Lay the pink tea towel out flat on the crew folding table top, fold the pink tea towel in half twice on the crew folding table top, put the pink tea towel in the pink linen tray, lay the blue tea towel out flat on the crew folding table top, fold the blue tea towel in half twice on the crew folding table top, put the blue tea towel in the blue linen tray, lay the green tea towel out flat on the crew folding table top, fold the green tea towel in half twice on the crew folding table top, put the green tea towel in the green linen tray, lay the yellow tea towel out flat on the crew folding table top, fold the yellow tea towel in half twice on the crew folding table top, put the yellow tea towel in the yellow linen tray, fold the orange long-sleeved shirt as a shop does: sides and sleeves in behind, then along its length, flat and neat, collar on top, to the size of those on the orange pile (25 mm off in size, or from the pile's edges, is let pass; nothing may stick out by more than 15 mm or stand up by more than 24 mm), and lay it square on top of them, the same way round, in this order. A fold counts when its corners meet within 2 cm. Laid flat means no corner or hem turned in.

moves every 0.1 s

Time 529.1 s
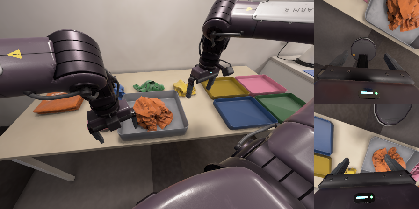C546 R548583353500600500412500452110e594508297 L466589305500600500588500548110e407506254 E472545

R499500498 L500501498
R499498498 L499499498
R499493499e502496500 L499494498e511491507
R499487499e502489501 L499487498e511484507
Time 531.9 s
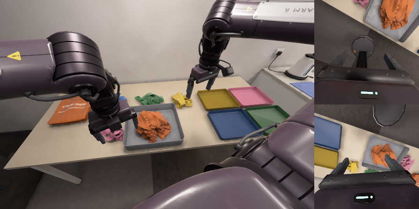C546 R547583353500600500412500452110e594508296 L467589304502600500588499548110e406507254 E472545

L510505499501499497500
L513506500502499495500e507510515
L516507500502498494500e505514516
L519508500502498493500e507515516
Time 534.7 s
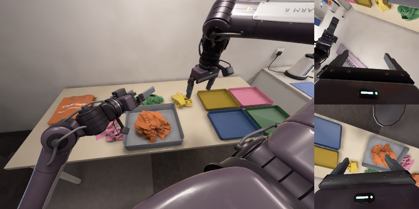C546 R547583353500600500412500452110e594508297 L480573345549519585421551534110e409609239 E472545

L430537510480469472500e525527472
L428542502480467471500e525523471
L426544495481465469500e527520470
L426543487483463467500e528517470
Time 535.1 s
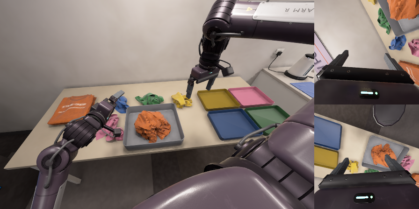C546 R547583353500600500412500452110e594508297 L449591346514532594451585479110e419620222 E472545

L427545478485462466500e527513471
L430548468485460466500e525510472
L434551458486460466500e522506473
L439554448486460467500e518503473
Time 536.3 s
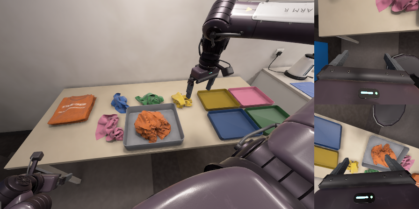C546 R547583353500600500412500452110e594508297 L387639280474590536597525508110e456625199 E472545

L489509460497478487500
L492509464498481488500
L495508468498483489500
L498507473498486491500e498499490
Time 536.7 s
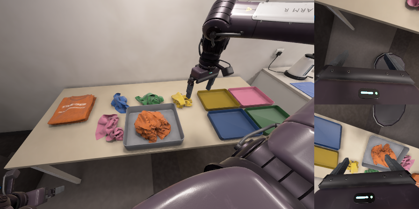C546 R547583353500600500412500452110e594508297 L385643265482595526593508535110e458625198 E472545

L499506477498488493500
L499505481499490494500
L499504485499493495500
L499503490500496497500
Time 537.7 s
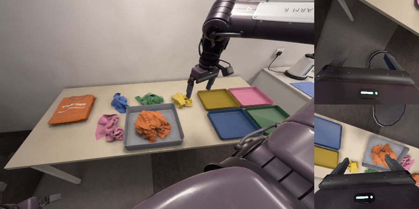C546 R547583353500600500412500452110e594508297 L386644257487597522588500548110e460624198 E472545

L497502497
hold
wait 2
R498501499
R497503500501498500500
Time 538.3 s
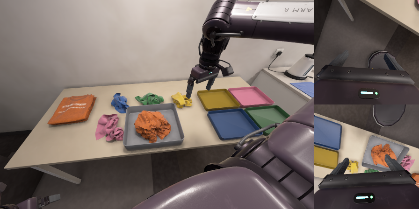C546 R547583353500600500412500452110e594508297 L386645257487597522588500548110e460624199 E472545

R496506502502496501500
R494510504503494502500
R491514507504491503500
R489518509505489504500e511519506
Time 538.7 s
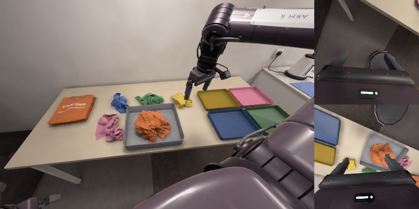C546 R545587356497600504417500444110e595510298 L386645257487597522588500548110e460624199 E472545

R486520510506488505500e513524506
R482522511508486506500e513526506
R477524512510485507500e514529505
R473525513511485508500e514533505
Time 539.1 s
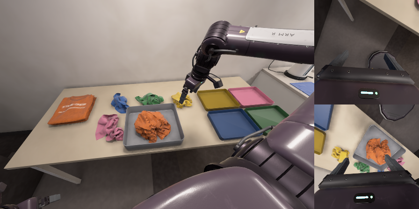C546 R538597361487598513431500428110e599520301 L386645257487597522588500548110e461624199 E472545

R470524513513485509500e515537503
R466521514515485510500e516540501
R463519513517486511500e516544500 L498501498
R462515513519489512500e514547498
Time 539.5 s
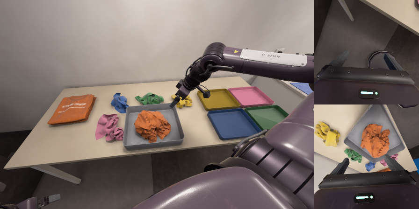C546 R524606367468590528448508415110e603533304 L386644257487597522588500548110e460624198 E472546

R461510513520492513500e513549495
R462504514521495513500e512551493
R466498514522499512500e510552491
R471494513521504512500e509563485
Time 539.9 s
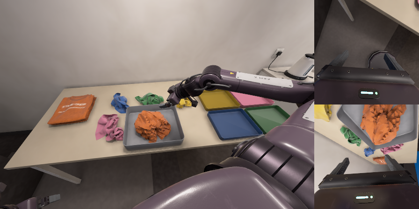C546 R509609373450571550452525416110e607548302 L386645257487597522588500548110e461624199 E472545

R481491512520509510500e505578478
R491488511518513509500e501576473
R504490509515518507500e499560469
R518492505511522505500e497549465
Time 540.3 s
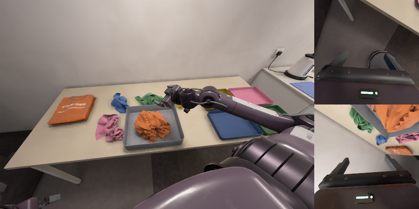C546 R506605377452550572437537432110e607576293 L386645257487597522588500548110e460624198 E472545

R532495502507526502500e496543463
R544499498504528497500e494535465
R553502494499529492500e492530468
R554508490494526491500e487532468
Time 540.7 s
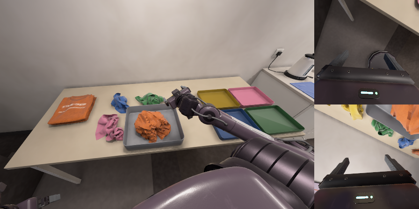C546 R526603378490545589415543468110e605591280 L386645257487597522588500548110e460624199 E472545

R544515489491519493500e479538466
R532520490490513495500e471543466
R523522490489509497500e464542467
R516524487488506499500
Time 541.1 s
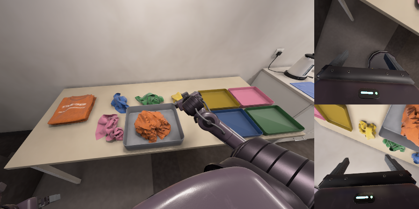C546 R542611374512558580413545480110e596605269 L386645257487597522588500548110e460624199 E472545

R512526485488505500500
R508527483488503501500e455533472
R504527482487501502500
R499527480487500503500
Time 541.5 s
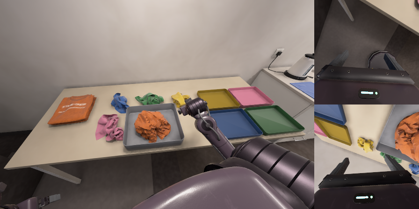C546 R546621368514571569412540476110e581616259 L386645257487597522588500548110e460624199 E472545

R495526480488500503500
R493525480488499503500e455516484
R491523479488498504500e454514486
R489521477488497505500e454511487
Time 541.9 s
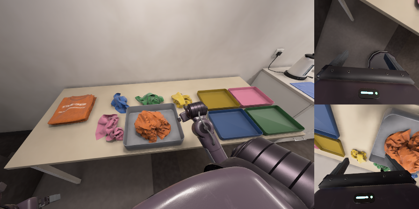C546 R545633358508585552410529467110e567622251 L386645257487597522588500548110e460624199 E472545

R488519475488497505500e458508488
R488517474488497506500e461506490
R488515474489497506500e465504493
R488512476490496506500e470503495
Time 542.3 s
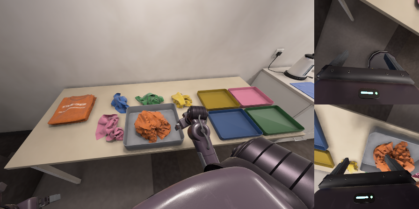C546 R540641348497593536410514458110e555624245 L386645257487597522588500548110e461624199 E472545

R489509478491497505500e474502497
R490507481492498505500e478501499
R492505485494498504500
R494503489496498502500
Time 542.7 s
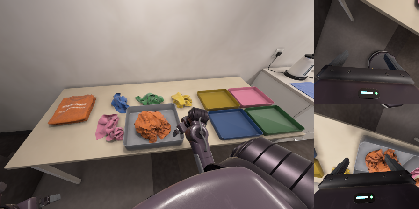C546 R536645340489596524412501453110e548624242 L386645257487597522588500548110e461624199 E472545

R496501494
hold
R499500499500500500500
hold
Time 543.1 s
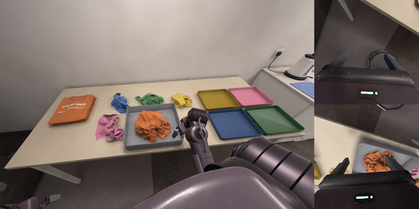C546 R535645339488597522412500452110e548624242 L386645257487597522588500548110e461624199 E472545

hold
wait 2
R499500498
hold
R498500498
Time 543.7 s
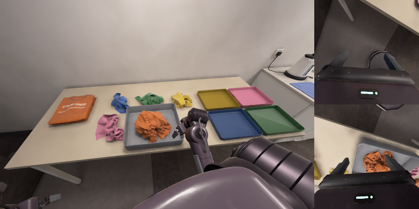C546 R535645338488597522412500452110e548624242 L386645257487597522588500548110e461624199 E472545

hold
hold
E501500
E514501
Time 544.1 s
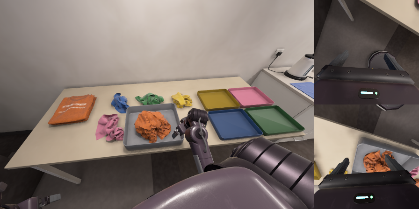C546 R536645338488597522412500452110e548624241 L386645257488597522588500548110e461624199 E472546

E541503
E574506
E598507
E605508
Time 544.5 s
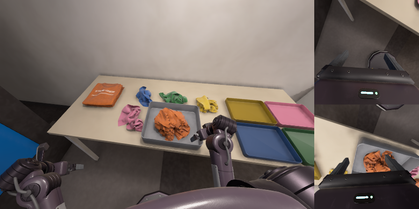C547 R566645323495597525402500482110e549623227 L399645292495597525598500518110e452624213 E490547

E590507
E559505
hold
hold
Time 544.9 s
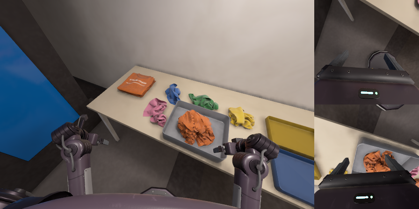C548 R587644303502597525400500508110e545623215 L418644316502597526600500493110e449624226 E505548

hold
hold
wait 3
B503503498
B509509493
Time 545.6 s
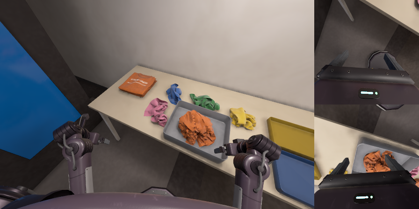C548 R588644303502597526400500508110e545623215 L418644317502597526600500492110e448624227 E505548

B516516487
B522522482
R497500502 B528528478
B534534474
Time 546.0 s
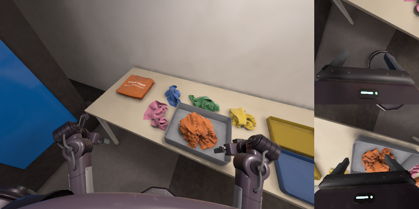C548 R587644303502597526400500508110e545623215 L418644317502597526600500492110e449624227 E505548

B539538470
B543541466
B546544464
B548547464
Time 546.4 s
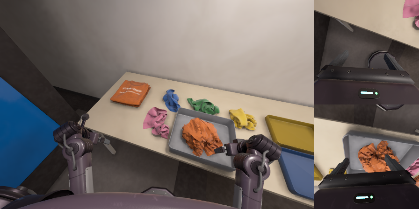C547 R589644303502597526400500508110e547623217 L419644318502596526600500492110e450624229 E505548

B549549464
B549548462
B549548461
B546544463
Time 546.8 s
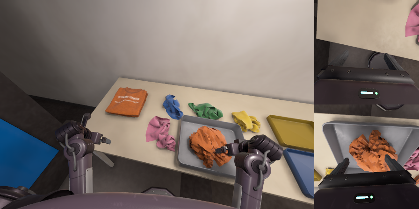C548 R592645302502597525400500508110e549624214 L422645316502597525600500492110e452624223 E505548

B543540465
B538536469
B534533473
B529528477
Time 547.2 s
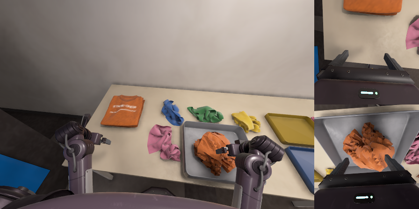C548 R591644302502597525400500508110e546624217 L422645316502597526600500492110e450624226 E505548

B524523481
B517517487
B510510492
hold
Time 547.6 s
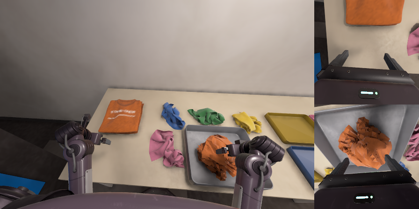C548 R592644301502597525400500508110e548623215 L422645315502597525600500492110e452624223 E505548

hold
hold
hold
hold
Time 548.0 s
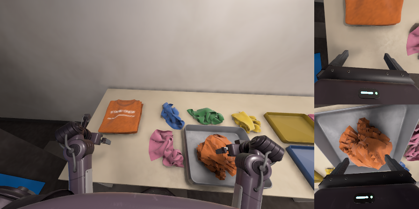C548 R591645302502597525400500508110e547624216 L421644316502597526600500492110e451624225 E505548

hold
hold
hold
hold
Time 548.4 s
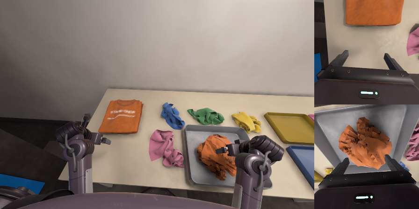C548 R591644302502597525400500508110e548624216 L422645316502597526600500492110e451624224 E505548

E497508
E489527
E481546
E480549
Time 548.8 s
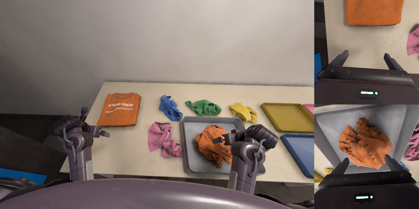C553 R589643307501597525400500505110e548622219 L419643315501597526600500496110e452622224 E503553

hold
hold
hold
hold
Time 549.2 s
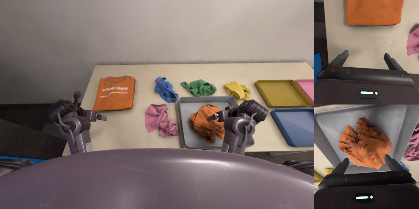C560 R585641313500597525400500500110e549620223 L415641313500597526600500500110e452621224 E500560

hold
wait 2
R495502500
R488504501500500500482
R476508504
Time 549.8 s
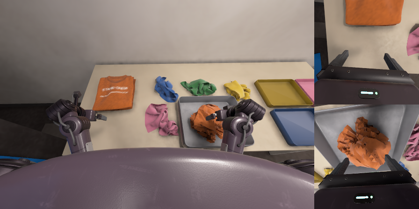C560 R584642313500597525400500500110e550620222 L415641313500597526600500500110e452620224 E500560

R465512507500500500466
R459513507
R457513507501500500460
R456514508501500500464
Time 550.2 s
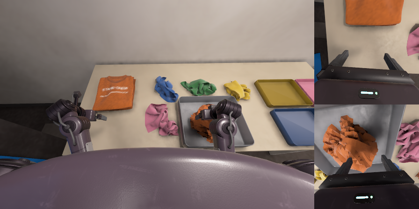C560 R566647317501597525400501500082e559619217 L415641313500597526600500500110e452620224 E500560

R456515508501500501463
R457515508
R458515508500500501483
R466519507
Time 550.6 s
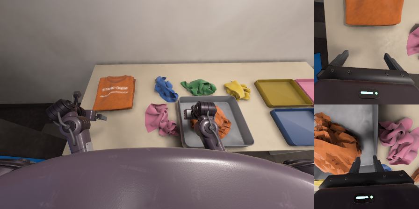C560 R547654320501597525400501500036e571619222 L415641313500597526600500500110e452621224 E500560

R475522506
R486518503
R494512501
R498507499
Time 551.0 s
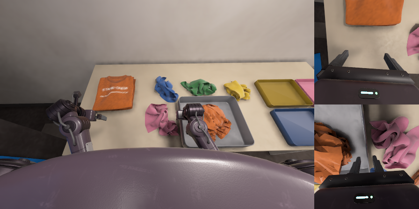C560 R540661322500597525400500500036e571620225 L415641313500597526600500500110e452620223 E500560

hold
hold
hold
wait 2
R502501499
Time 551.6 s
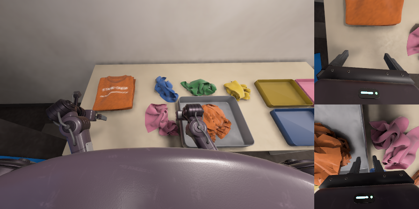C560 R540662322500597526400500500036e571620225 L415641313500597526600500500110e452620224 E500560

hold
hold
hold
R501506500
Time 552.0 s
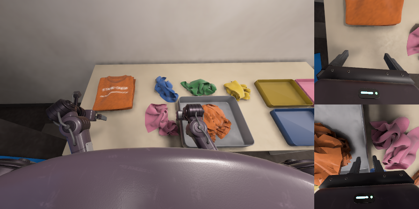C560 R540662322500597526400500500036e570620224 L415641313500597526600500500110e452620224 E500560

R501512501
R500521502
R499526502
R499523502
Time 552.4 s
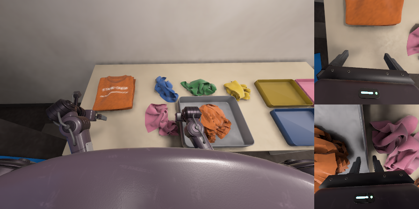C560 R540671323500597525400500500036e566620223 L415641313500597526600500500110e452621224 E500560

R499516501
R500509500
hold
hold
hold
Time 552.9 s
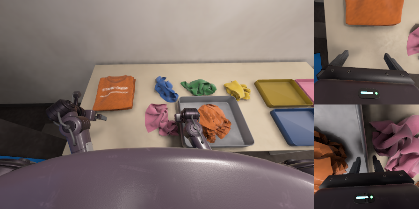C560 R540674324500597526400500500036e564620223 L415641313500597526600500500110e452620224 E500560

R501500500500500500464
hold
R500501499
hold
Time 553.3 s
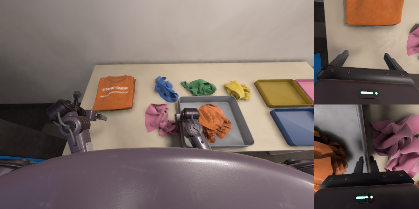C560 R540674324500597525400500500012e564620223 L415641313500597526600500500110e452620224 E500560

hold
hold
hold
hold
hold
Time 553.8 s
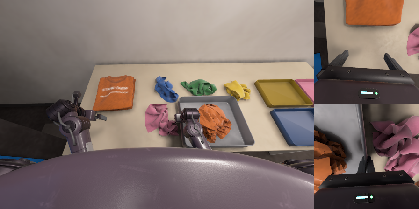C560 R540674324500597525400500499004e564620223 L415641313500597526600500500110e452620224 E500560

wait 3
R501500500
Re513499503
hold
Re514499503
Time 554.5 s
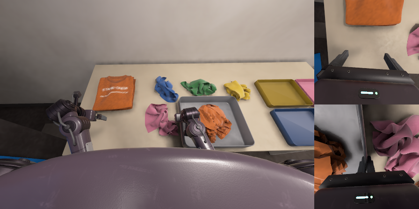C560 R540674324500597525400500499004e567620223 L415641313500597526600500500110e452620223 E500560

hold
Re511499504
hold
Re509499505
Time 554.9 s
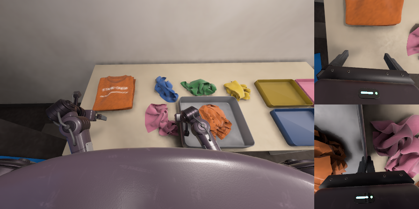C560 R540674324500597525400500500004e571620225 L415641313500597526600500500110e452620223 E500560

R503500499e506500503
R506500499e505499501
R512500499e498500495
R517500498e492500492
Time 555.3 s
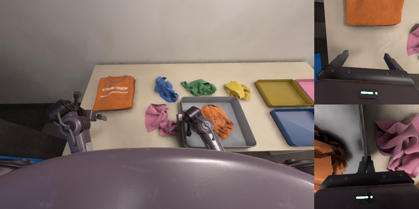C560 R544674323500597525400500500004e572620224 L415642313500597526600500500110e453620223 E500560

R522499498e488501490
R526499499e485501491
R527499500e484501493
R528499500e483501496
